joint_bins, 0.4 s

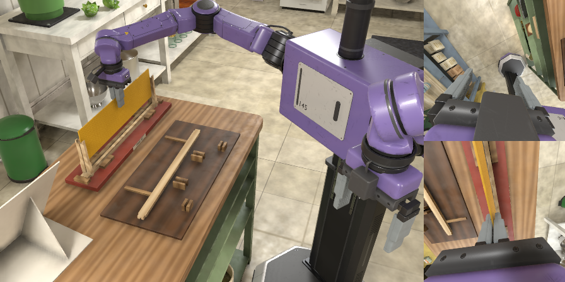R joints 121 70 52 75 71 102 -68, 518 -531 163, 0 1 -100, 61 -79 -1, 7. L joints 157 68 53 95 51 152 141, 423 407 403, 0 0 -100, 0 -100 0, 94. Torso joints 816. Base. Camera 854 673 899, -40 -69 -60, -86 51 -2

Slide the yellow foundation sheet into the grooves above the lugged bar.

121 129 128 129 132 119 132 0 128 128 128 128 128 128 128 255 128 128 128 128
